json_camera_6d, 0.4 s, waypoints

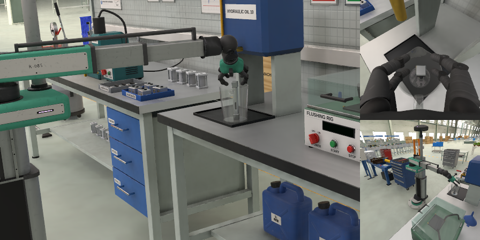R 223 -167 2394, 18 46 87, 98 -2 -19, 41, tips 18 -28 147, 18 30 147, -18 32 147, -18 -32 147. Camera 610, -7 -97 -24
{"arm": {"position": [0.223, -0.167, 2.394], "rotation": [0.067, -0.887, 0.458, 0.982, -0.023, -0.189], "gripper": 0.041, "thumb": [0.018, -0.028, 0.147], "index": [0.018, 0.030, 0.147], "middle": [-0.018, 0.032, 0.147], "ring": [-0.018, -0.032, 0.147]}}

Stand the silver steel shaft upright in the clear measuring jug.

{"arm": {"position": [0.222, -0.169, 2.393], "rotation": [0.062, -0.895, 0.441, 0.982, -0.025, -0.189], "gripper": 0.051, "thumb": [0.018, -0.033, 0.147], "index": [0.018, 0.033, 0.147], "middle": [-0.018, 0.033, 0.147], "ring": [-0.018, -0.034, 0.147]}}
